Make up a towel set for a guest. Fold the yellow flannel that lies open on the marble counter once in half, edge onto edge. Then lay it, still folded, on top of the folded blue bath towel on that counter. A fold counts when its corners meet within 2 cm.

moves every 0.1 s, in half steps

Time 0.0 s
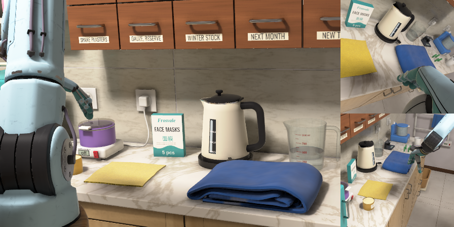C513 R424579604500600500594500534096t515488623i521606624m504606625r487607622l472604602e438477521

R499498498
R512508516500492500500t500503501i500497501m500496500r500496500l500497501
R531522546500480500500t500507501i500493501m500493500r500493500l500495503
R551536577501470502500t500510501i500490501m500490500r500490500l500493504
R561542594501462502500t500511500i500489500m500489500r500490500l500494503
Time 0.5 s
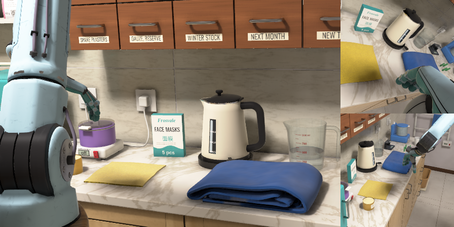C513 R430583613499600500589501545086t515496624i521597626m504598625r487598622l472599605e441479525

R567546599500460503500t500511500i500490500m500489500r500489500l501494503
R570548603498458501500t500511500i500490500m500489500r500489500l501494503
R568548604501458502500t500506500i500495500m500490500r500490500l500492503
R568548604501458502500t500506500i500496500m500495500r500495500l500491502
R568548604501458502500t500501500i500500499m500501500r500497500l500496500e555568552
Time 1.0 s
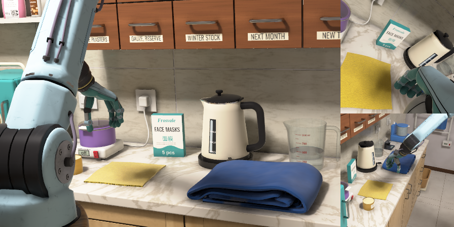C513 R445594636499600498571503571062t515509624i521586625m504584625r488584622l473585610e453491536

R569548605501458502500t500506500i500497500m500500499l500498499e558576552
R569548605501458502500t500501500i500499500m500498500l499505498
R569548605501458502500t500502500i500498500m500499500r500499500l499503498
R566548601501458502500t500506500i500495500m500498500l499502498
R561544594503460500500t500501500i500498500m500499500l499506498
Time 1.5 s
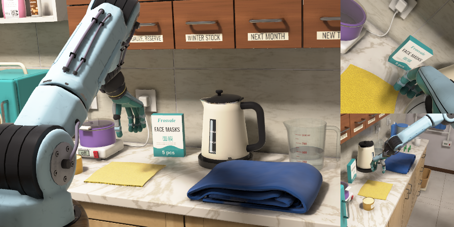C513 R460605659498600496545504589054t515514624i521582625m504583625r488583622l473584610e467511548

R547532572503470500500t500499500l499501499
R527516540t500497500l500500499
Rl500498500
hold
hold
hold
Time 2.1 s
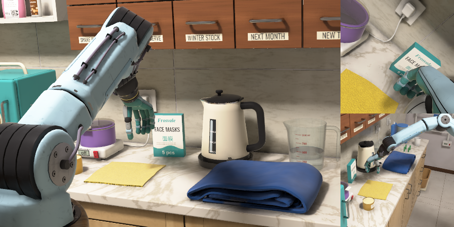C513 R465608666499600497536503593056t515512624i521582625m504583625r488583622l472585609e473523552

hold
hold
R498494497
hold
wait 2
R495522516
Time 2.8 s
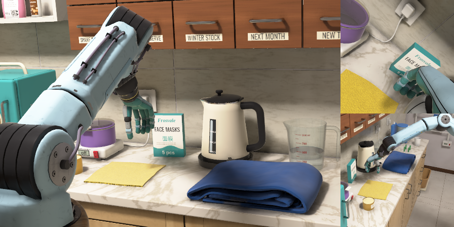C513 R465608666499600497536503593056t515512624i521582625m504583625r488583622l472585609e473522552

R490548534
R487574549500498500500
R486582555
R488586548
R490586534
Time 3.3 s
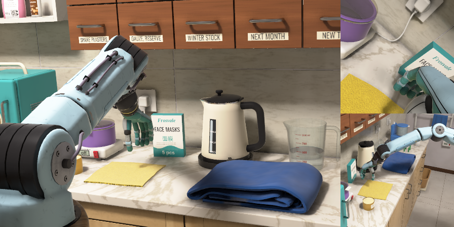C513 R463623676498600496535504594056t515512624i521582625m504583625r488583622l472585609e468541560

R496574518
R498562507
R498544501
R499532498
R499516498e492508503
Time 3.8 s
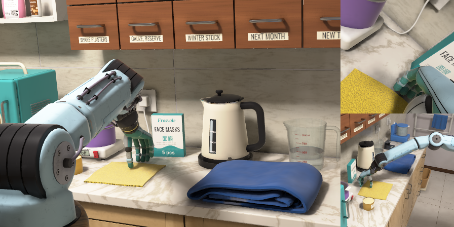C513 R462636679499600497535504594056t515512624i521582625m504583625r488583622l472585609e465553563

hold
hold
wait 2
Rt500504500i500497500m500497500r500497500l500497500
R498502497t500505500i500495500m500495500r500495500l500495500
Rr500495500
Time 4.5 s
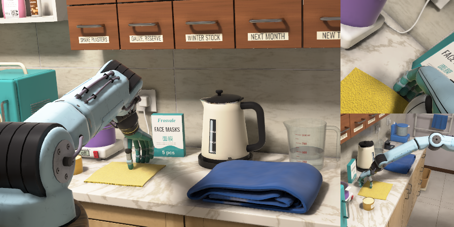C513 R462637679499600497535503594053t515512624i521580625m504580625r488580622l472582609e464553563

Rt500505500i500495500m500495500r500495500l500495500
R500502497i500495500m500496500r500496500l500496500
Rt500505500
hold
Rt500505500
